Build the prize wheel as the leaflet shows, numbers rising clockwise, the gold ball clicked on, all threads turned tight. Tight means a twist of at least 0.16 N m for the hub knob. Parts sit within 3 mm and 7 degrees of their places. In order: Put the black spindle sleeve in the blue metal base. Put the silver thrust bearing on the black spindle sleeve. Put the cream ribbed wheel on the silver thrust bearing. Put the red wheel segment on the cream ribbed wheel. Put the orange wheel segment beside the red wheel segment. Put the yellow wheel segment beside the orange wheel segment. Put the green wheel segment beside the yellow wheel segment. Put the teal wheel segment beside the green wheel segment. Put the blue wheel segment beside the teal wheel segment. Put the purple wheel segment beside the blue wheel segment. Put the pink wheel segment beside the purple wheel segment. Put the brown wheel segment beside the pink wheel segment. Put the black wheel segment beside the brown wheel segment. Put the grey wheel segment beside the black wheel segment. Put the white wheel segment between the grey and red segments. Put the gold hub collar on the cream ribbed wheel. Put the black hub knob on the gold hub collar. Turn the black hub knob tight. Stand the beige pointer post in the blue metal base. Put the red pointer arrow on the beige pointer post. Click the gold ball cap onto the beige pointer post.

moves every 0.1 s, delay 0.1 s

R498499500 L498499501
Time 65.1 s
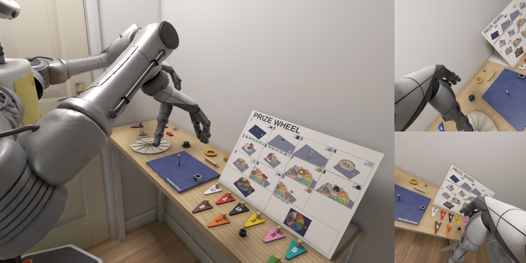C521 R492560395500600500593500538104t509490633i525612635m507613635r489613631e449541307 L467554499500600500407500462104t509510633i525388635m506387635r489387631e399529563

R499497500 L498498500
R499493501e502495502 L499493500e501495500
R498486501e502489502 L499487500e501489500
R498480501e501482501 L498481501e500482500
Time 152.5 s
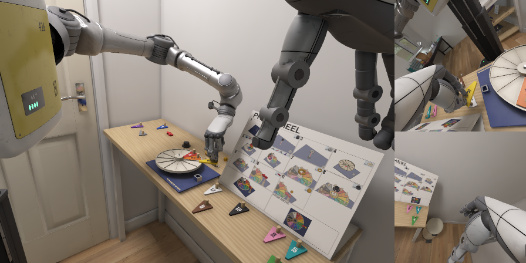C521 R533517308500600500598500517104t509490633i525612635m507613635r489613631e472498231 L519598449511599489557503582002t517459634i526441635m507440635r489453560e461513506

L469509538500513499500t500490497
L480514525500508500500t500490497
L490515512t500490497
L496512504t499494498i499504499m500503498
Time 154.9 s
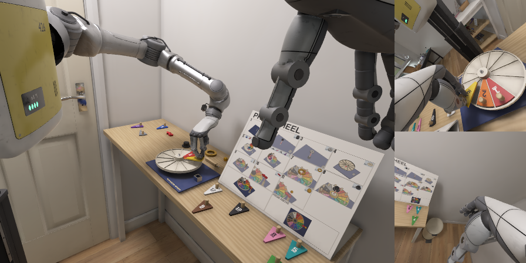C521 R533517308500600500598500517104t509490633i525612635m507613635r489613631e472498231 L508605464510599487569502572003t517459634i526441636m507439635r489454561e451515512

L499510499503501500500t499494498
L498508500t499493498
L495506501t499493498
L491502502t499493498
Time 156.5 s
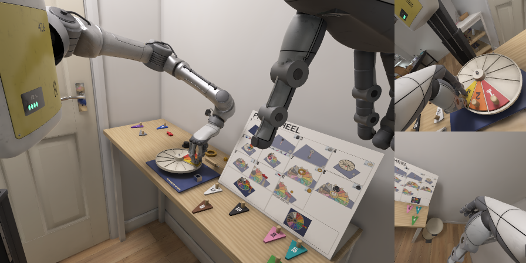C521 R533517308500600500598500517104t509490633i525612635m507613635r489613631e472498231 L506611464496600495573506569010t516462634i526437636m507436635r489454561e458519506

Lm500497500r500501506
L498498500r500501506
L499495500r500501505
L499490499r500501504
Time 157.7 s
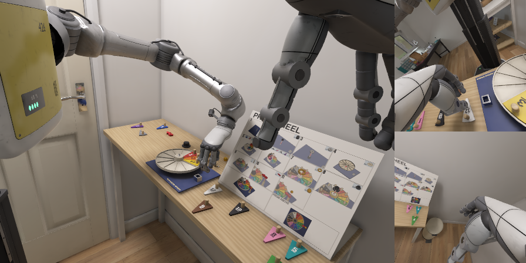C521 R533517308500600500598500517104t509490633i525612635m507613635r489613631e472498231 L517604432497600494548506587017t516466634i526433636m507433635r489456571e469518498

L528504437499475499500e523509476
L531504438498474499500e525506473
L534504440498474499500
L536504441499474499500
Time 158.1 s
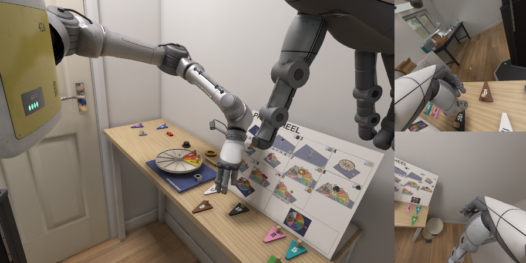C521 R532517308500600500598500517104t509490633i525612635m507613635r489613631e472498231 L527606409498600493519507598017t516466634i526433636m507433635r489456571e476520489

L538503442499475498500e529500461
L539503443499477498500e530496455
L539503444499478498500e530496449
L538503445499480498500e527497446
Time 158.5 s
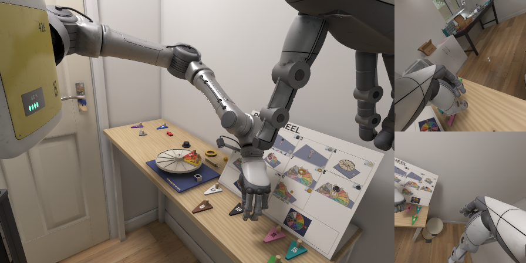C521 R533517308500600500598500517104t509490633i525612635m507613635r489613631e472498231 L543608384500600493485507599017t516466634i526433636m507433635r489456571e487519473

L533503452499485498500e521500449
L527502462499490498500e515502455
L518501476499493498500e508505470
L510500487e504505481
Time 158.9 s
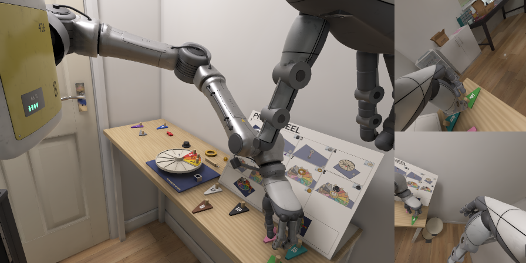C521 R533517308500600500598500517104t509490633i525612635m507613635r489613631e472498231 L555609364502600492466508594017t516466634i526433636m507433635r489456571e495518452

L504500496e501505491
Le500504496
hold
hold
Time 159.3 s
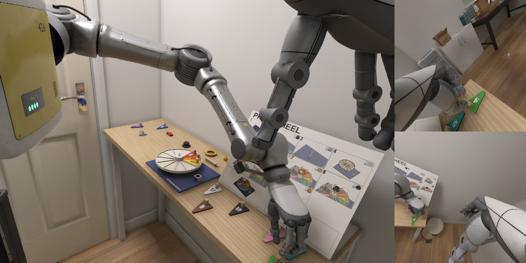C521 R533517308500600500598500517104t509490633i525612635m507613635r489613631e472499231 L557610362503600491465509593017t516466634i526433636m507433635r489456571e496519448

hold
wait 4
L497498501
hold
hold
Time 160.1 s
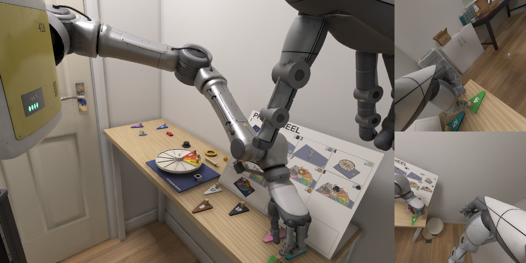C521 R533517308500600500598500517104t509490633i525612635m507613635r489613631e472498231 L557609362503600491465509593017t516466634i526433636m507433635r489456571e496519448

hold
L497507501
L498515501500499500500
L498521500
L498521500t500498500i500503500m500502500
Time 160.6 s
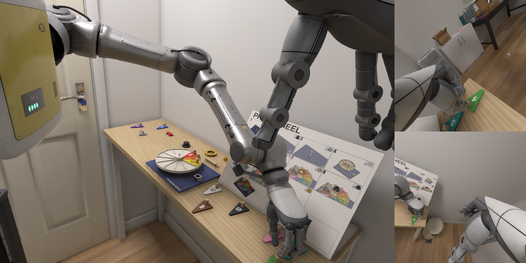C521 R533517308500600500598500517104t509490633i525612635m507613635r489613631e472499231 L557613362503600492464509593017t516466634i526433636m507433635r489456571e496522447

L498517501t501494500i500506500m500505500
L498510501i500506500m500505500
L498503501t501495500i500507500m500505500
Lt501495500i500507500m500505500
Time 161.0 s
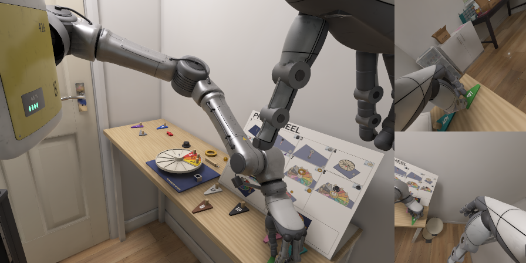C521 R533517308500600500598500517104t509490633i525612635m507613635r489613631e472498231 L557620362503600491464509593008t516462635i526438636m507437635r489456571e494528445

Lt500498499i499502499m500501499
Lt500494498i499502498m500502498r500500498
Lt501491497i499502498m500503498r500500497
L498499500t501492497r500500497
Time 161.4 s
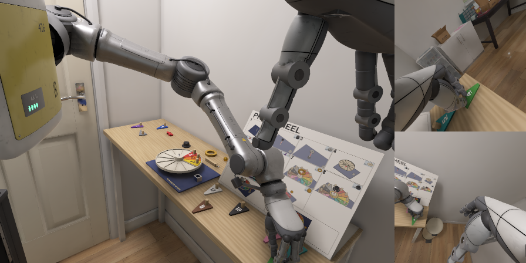C521 R533517308500600500598500517104t509490633i525612635m507613635r489613631e472498231 L557620362503600492464509593004t517460634i526441636m507438635r489456571e494528445

Lt500493498i499504499m500505499r500500497
Lt500494498m499505498r500500497
L498496501t500494498r500500497
L498493501t500493498r500500497
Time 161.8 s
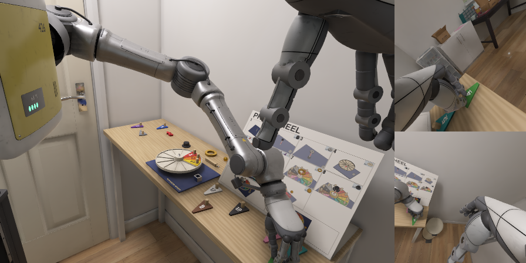C521 R533517308500600500598500517104t509490633i525612635m507613635r489613631e472498231 L557620362503600492464509593003t517459634i526441636m507439635r489456566e494528445

L498485501501501500500
L497475501501503500500t500493498r500499497e503485504
L494462507500508499500t500493498e502479514
L487453516500513499500t500492498r500499498
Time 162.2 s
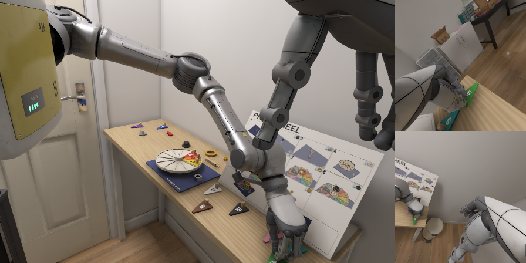C521 R533517308500600500598500517104t509490633i525612635m507613635r489613631e472498231 L557615363503600492465508593003t517459634i526442635m506439635r489456564e495524447

L478455530501518498500t500492498r500499498
L469468543501522498500t500491497m500505498
L464483551501525498500t500490496i499504498r500498499e479502546
L462493555501527498500t500490496i499505498e478507541
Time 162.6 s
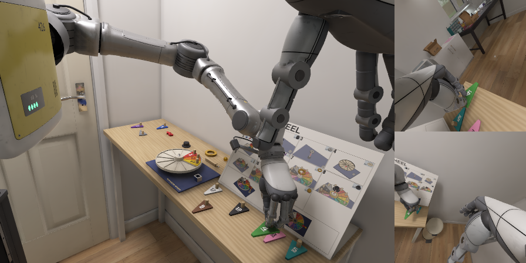C521 R532517308500600500598500517104t509490633i525612635m507613635r489613631e472498231 L548598377505600492493508599002t517459634i526442636m506439635r489454561e490516468

L462498555501529498500t500490496m500506497e477510536
L461500555500530498500t499490497e477510532
L461500555500530498500t499491497e478505529
L461500555500531498500t499490497e478504526
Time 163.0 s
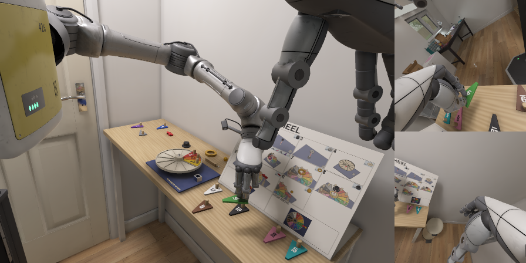C521 R533517308500600500598500517104t509490633i525612635m507613635r489613631e472498231 L536597397507599491528507596002t517458634i526442635m506439635r489453560e483518481

L461500556499531498500t499490497i499504499e479501524
L462500556499530498500t499490497e479498523
L462501556499528499500t499490497e480496521
L462500556499526499500t499490497e478496521
